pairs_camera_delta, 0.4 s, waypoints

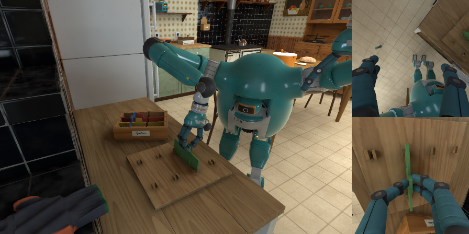R 47 114 745, -23 92 31, -84 -3 -55, 3, tips 0 -10 145, 12 10 146, -12 9 146. L 429 -73 516, 0 90 44, -91 -19 38, 126, tips 0 75 145, 12 -74 147, -12 -74 147. Camera 512, 0 -90 -44

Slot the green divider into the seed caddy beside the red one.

R: position x=+0 y=-21 z=-11 rotation rx=+0.0 ry=+0.2 rz=-0.4 grip=-2 thumb thumb_x=+0 thumb_y=+22 thumb_z=-13 index index_x=+0 index_y=-16 index_z=-8 middle middle_x=+0 middle_y=-17 middle_z=-9 | L: position x=+0 y=+0 z=+0 rotation rx=+0.0 ry=+0.2 rz=+0.1
